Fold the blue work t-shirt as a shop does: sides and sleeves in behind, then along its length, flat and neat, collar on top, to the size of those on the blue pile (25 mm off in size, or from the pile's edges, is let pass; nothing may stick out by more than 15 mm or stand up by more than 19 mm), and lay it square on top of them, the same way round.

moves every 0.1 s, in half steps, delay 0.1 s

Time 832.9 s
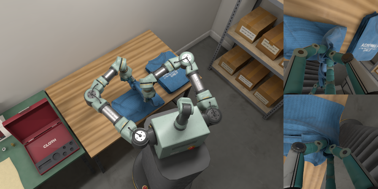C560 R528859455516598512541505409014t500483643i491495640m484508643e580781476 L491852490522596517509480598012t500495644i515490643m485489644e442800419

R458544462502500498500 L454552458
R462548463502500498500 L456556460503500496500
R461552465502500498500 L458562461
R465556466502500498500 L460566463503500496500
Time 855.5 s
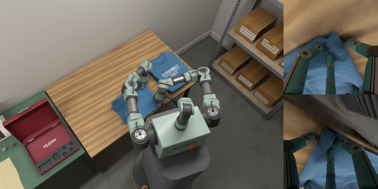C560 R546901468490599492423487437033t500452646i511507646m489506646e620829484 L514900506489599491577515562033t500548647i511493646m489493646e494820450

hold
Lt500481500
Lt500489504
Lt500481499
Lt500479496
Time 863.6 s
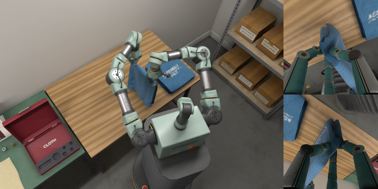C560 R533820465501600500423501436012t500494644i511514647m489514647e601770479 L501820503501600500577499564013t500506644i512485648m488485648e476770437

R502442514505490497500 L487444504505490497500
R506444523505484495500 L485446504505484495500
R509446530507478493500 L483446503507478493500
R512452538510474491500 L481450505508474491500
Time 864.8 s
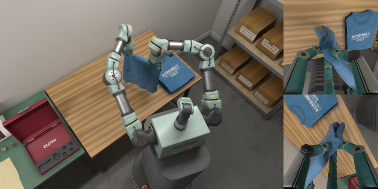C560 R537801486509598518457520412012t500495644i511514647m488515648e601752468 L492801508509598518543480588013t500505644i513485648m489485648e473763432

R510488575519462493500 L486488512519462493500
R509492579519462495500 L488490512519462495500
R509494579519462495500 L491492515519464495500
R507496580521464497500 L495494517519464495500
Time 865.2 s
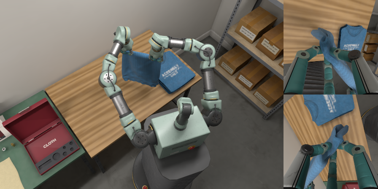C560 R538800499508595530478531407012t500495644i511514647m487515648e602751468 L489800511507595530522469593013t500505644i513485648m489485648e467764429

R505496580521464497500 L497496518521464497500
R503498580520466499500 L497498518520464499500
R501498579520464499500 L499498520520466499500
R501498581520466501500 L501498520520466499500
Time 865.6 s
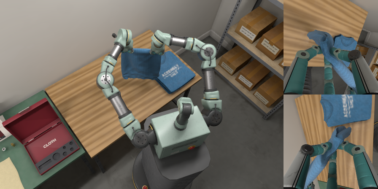C560 R538800513502591541497541409012t500495644i511515647m487515648e605753470 L488799515501591541503459591013t500505644i513485648m490485648e464766427

R499498581520466501500 L502498523520466499500
R499498577520468501500 L504498523518468501500
R498496573518470503500 L504498523516470503500
R497498564516474503500 L505498519514474502500
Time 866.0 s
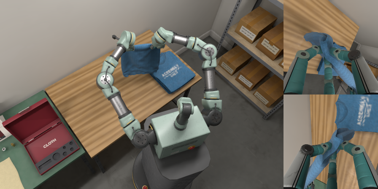C560 R537800527492586550514550415012t500495644i510515647m487515648e607757473 L488799519492586550486449585013t500505644i514485648m490485648e463767428

R497496554513478504500 L505496517513478504500
R497498542512484504500 L504496513512482502500
R498496534510486504500 L504496511510486504500
R498498524 L503496505506490501500
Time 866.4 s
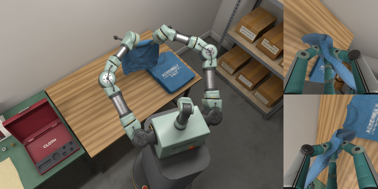C560 R536799536485583554523556420012t500495644i510515647m487515648e609761475 L488799523485583554478444580013t500505644i514485648m490485648e466767429

R500498514504494501500 L504498503504494503500
R499496506504496501500
hold
hold
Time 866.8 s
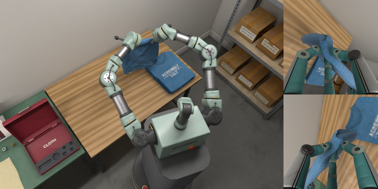C560 R536800540482581556526559423012t500496644i510515647m487515648e610763476 L489800524481581555474441577013t500505644i514485648m490485648e467767430

hold
hold
hold
hold
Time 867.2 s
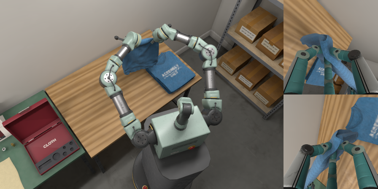C560 R536799540481581556526559424012t500496644i510515647m487515648e610763476 L489799524481581556475441577013t500505644i514485648m490485648e467767430

hold
hold
hold
hold
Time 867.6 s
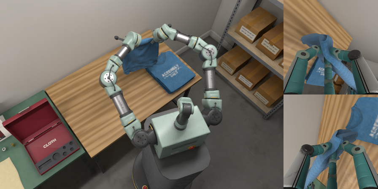C560 R536799540482581556526559424012t500496644i510515647m487515648e610763476 L489799524481581556475441577013t500505644i514485648m490485648e467767430

hold
B500499500
B501495502
B502487506
B503477510
B504468514
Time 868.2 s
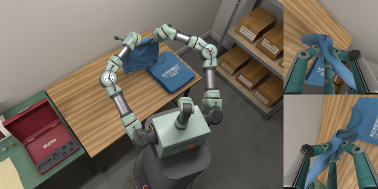C560 R536799540481581556527559424012t500496644i510515647m487515648e611763478 L488799524481581556474441577013t500505644i514485648m490485648e468767431

B505460517
B506452520
B507445523
B509440525
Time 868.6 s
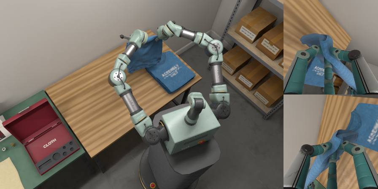C560 R544799547478581555531559425012t500496644i510515647m487515648e620763486 L497799528478581554470441575013t500505644i514485648m490485648e480767433

B509436527
B510432529
B510429530
B511428531
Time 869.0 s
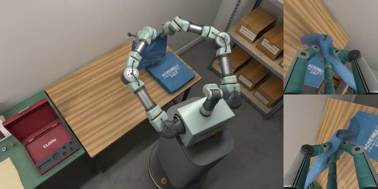C560 R553799557474581553536559428012t500496644i510515647m486515648e633763501 L508800534474581553464441573013t500505644i514485648m490485648e497767438

B510428530
B510429530
B510431529
R501498496500500500500 B510435528
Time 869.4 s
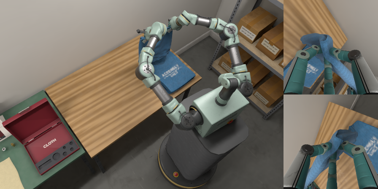C560 R563799569470581551542559431012t500496643i510515647m486515648e647763520 L521799543469581550458441570013t500505644i514485649m490485648e517767445

R499498496 B509439526
B507445523
B506452520
B505459517
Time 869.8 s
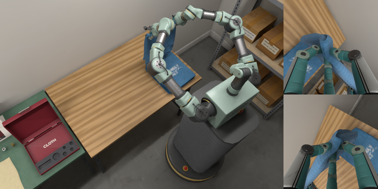C560 R571800580466581548547559434012t500496643i510515647m486515648e658763537 L530800551466581548454441567013t500505644i514485649m490484648e534767453

B505467514
B503476511
B502485506
hold
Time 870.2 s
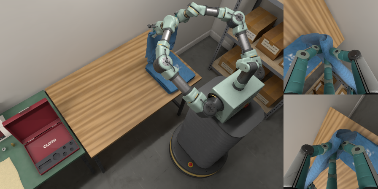C560 R574800585464581547549559436012t500496643i510515647m486515648e663763547 L534799554464581546451441565013t500505643i514485649m490484648e543767458

hold
L499496494
hold
hold
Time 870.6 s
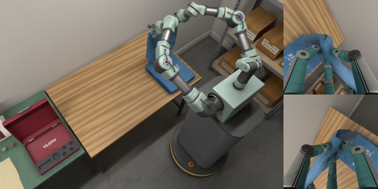C560 R574799584465581547549559436012t500496643i510515647m486515648e664763548 L534799554464581547451441564013t500505643i514485649m490484648e544767458

hold
hold
hold
hold
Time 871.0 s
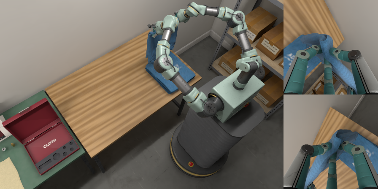C560 R574800585464581547549559436012t500496643i510515647m486515648e665763548 L534799555464581546451441565013t500505643i514485649m490484648e544767459

hold
hold
hold
hold
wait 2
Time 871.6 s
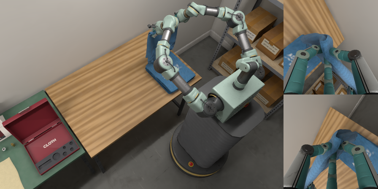C560 R574800585464581547549559436012t500496643i510515647m486515648e665763548 L534799554464581547451441565013t500505643i514485649m490484648e544767459

R500498500 L500498500
R495498503 L495498503
R488498512502498502500 L490498511502498502500
R481500519504498503500 L483498515504498503500
R473502528505498505500 L476502522506496503500
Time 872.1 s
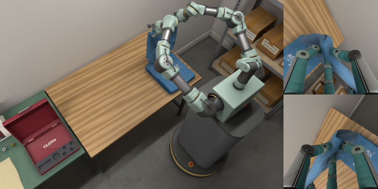C560 R573800586464581547549559436012t500496643i510515647m486515648e664763548 L533799556464581547451441564013t500505643i514485649m490484648e545767459

R468504533507498505500 L469504529508496503500
R463506538507496505500 L464508534509496506500
R461510540507496505500 L462510536509496506500
R461514538507498507500 L464514534509498506500
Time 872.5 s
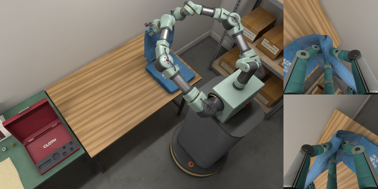C560 R567801592461578549549562439012t500496643i510515647m486515648e659766548 L528801561461578549451438561013t500505643i514485649m490484648e546769463

R464516534509498508500 L466518531507498505500
R466524531509500508500 L469524529507500507500
R469530527509500506500 L469530527507500507500
R474540524507500505500 L472538524507500505500
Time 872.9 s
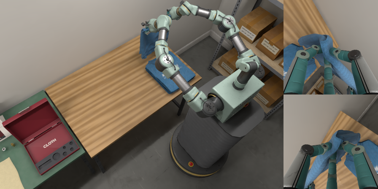C560 R560804599458575552547567442012t500496643i510515647m486515648e653771547 L521804567458575551453434558013t500505643i514485649m490484648e547774467

R479544519 L477544518507500505500
R488546512503500505500 L486546510
R496544501 L496546501
R505542493502500502500 L505542493
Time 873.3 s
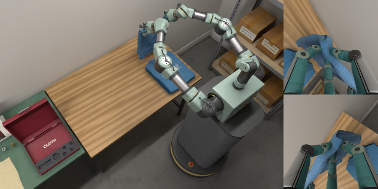C560 R556812602456572553546569444012t500496643i510515647m486515648e649777547 L517812571456572554455431556013t500505643i514485649m490484648e546780468

R512542488 L510542488
R515538482 L515536482
R518530479 L518530479
R525524470 L523524469
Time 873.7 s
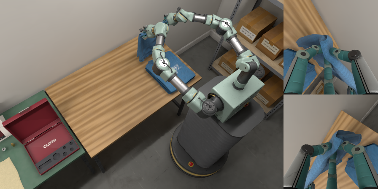C560 R557819601456572554545569444012t500496643i510515647m486515648e651781550 L519819569456572554455430556013t500505643i514485649m490484648e543783467

R531518463 L529518460498500498500
R538514456498500498500 L536514455
R539512452 L539512452
R538514454496500497500 L538516454498500498500
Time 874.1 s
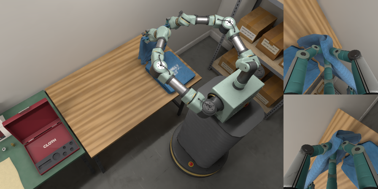C560 R562823595456572554546569444012t500496643i510515647m486515648e657780553 L523823563457572554454431556013t500505643i514485649m490484648e539784462

R538520456 L536518453
R536522457 L534522457496500497500
R536524457498500498500 L534522457
R534524457498500498500 L534524457
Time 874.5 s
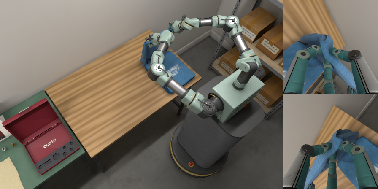C560 R568826588457573553546568443012t500496643i510515647m486515648e664779555 L529826556457573553454432557013t500505643i514485649m490484648e536783457

R534524457496500497500 L534524457498500498500
R533524459 L533524459
R531522463 L529524462498500498500
R525520470498500498500 L525520470
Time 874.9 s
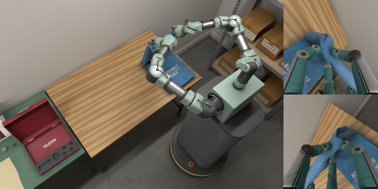C560 R573831581458574552547567442012t500496643i510515647m486515648e668779557 L534831550458574552453433558013t500505643i514485649m490484648e533784453

R520516475 L520516475
R515512482 L515510482498500500500
R510506488 L510506488
L506502491
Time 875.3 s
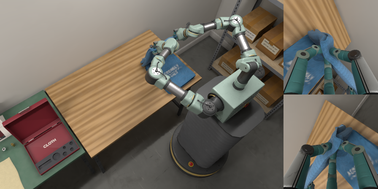C560 R576834577458575551548566442012t500496643i510515647m486515648e670780558 L537834546458575552453434558013t500505643i514485649m490484648e532785452

hold
L503498496
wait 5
R503498496 L503498496
R505500495 L503500494
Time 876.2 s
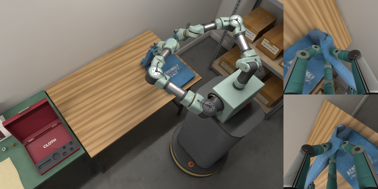C560 R576834577458575551548566442012t500496643i510515647m486515648e670780558 L538834545458575551453434558013t500505643i514485649m490484648e532785452

R508504489 L508502491
R513508486498500500500 L511506486498500498500
R515512480 L515510480
R520514477 L518514477
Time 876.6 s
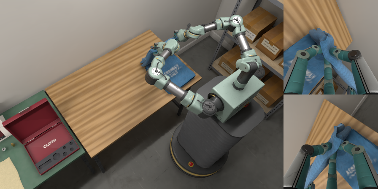C560 R578835576459576551548566441012t500496643i510515647m486515648e671780558 L539835544459576551452435559013t500505643i514485649m490484648e532785451

R523520471498500498500 L523520471
R526524468 L526524468498500498500
R528528464496500497500 L528528464496498497500
R531530463496500497500 L529528462
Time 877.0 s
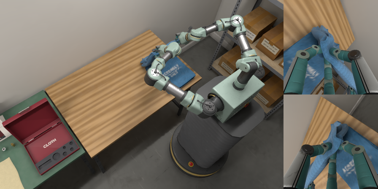C560 R580838572459576550548565441012t500496643i510515647m486515648e672781559 L542838541459576551452435559013t500505643i514485649m490484648e531786450

R533530463496500497500 L531530461496500497500
R533532463497500495500 L531530461496500497500
R531532461 L531532461496500497500
R531532461496500497500 L531532463496500497500
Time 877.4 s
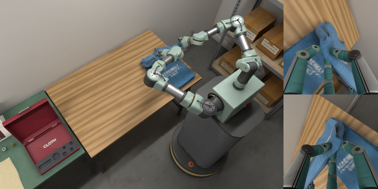C560 R586845565461578548549562439012t500496643i510515647m486515648e674782560 L547844534461578549451437560013t500505643i514485649m490484648e530788449

R531532461496500497500 L531534461495500495500
R531532463494500497500e502510502 L531534463
R531534463495500495500 L531534463495500495500
R531534463495500495500 L529534462
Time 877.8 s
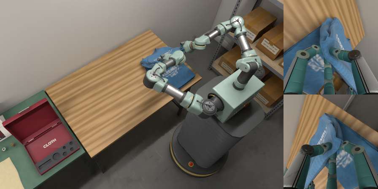C560 R591850559462580547550560438012t500496643i510515647m486515648e675784560 L552851528462580547449440562013t500504643i514485649m490484648e529790448

R529534462495500495500 L529534462495500495500
R529534462495500495500 L529534462495500495500
R528536464495500495500 L531534463495500495500
R530536465495500495500 L531534463494500497500
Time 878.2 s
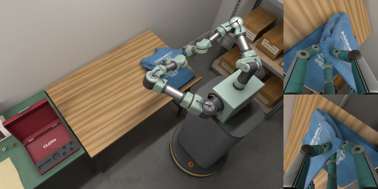C560 R596857553464582544552557436012t500496643i510515647m486515649e675786561 L557857522464582544448443564013t500504643i514485649m490484648e529793448

R530536465495500495500 L531536463494500497500
R530536465494500497500 L528536464495500495500
R528536464494500497500 L528536464495500495500
R528536464494500497500 L528536464495500495500
